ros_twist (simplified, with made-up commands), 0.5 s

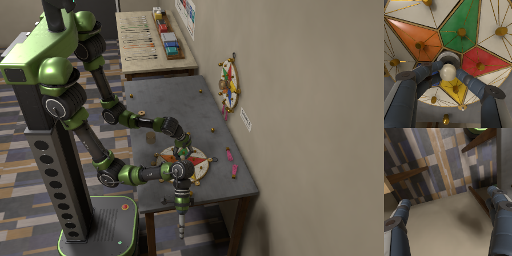R 520 -451 972, 0 0 -100, 0 100 0, 126, tips 0 -75 146, 12 74 147, -12 74 147. L 535 19 863, -1 -1 -100, 99 12 -1, 20, tips 0 21 145, 12 -16 147, -12 -16 146. Base. Camera 488 -1216 2110, 6 76 -64, 100 -4 4

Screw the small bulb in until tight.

right_twist: {linear: {x: 0.000, y: 0.000, z: 0.000}, angular: {x: 0.00, y: 0.00, z: 0.00}}
right_gripper: {position: 0.126}
right_thumb: {thumb_x: 0.000, thumb_y: 0.000, thumb_z: 0.000}
right_index: {index_x: 0.000, index_y: 0.000, index_z: 0.000}
right_middle: {middle_x: 0.000, middle_y: 0.000, middle_z: 0.000}
left_twist: {linear: {x: 0.000, y: 0.000, z: 0.000}, angular: {x: 0.00, y: 0.00, z: 0.00}}
left_gripper: {position: 0.028}
left_thumb: {thumb_x: 0.000, thumb_y: 0.012, thumb_z: 0.003}
left_index: {index_x: 0.000, index_y: -0.025, index_z: 0.003}
left_middle: {middle_x: 0.000, middle_y: -0.019, middle_z: 0.002}
cmd_vel: {linear: {x: 0.000, y: 0.000}, angular: {z: 0.000}}
